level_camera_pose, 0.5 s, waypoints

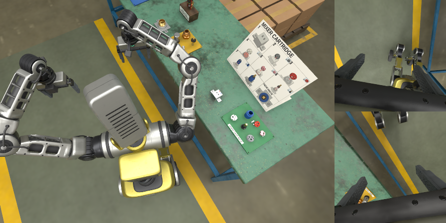R -149 733 560, 0 100 0, -98 0 -20, 110. L -465 760 392, 0 100 0, 98 0 20, 110. Base. Camera 1048, 0 93 37, 100 1 0
R463683390500600500402500480110 L384690348500600500598500520110 B500500500

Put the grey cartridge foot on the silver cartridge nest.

B520497329
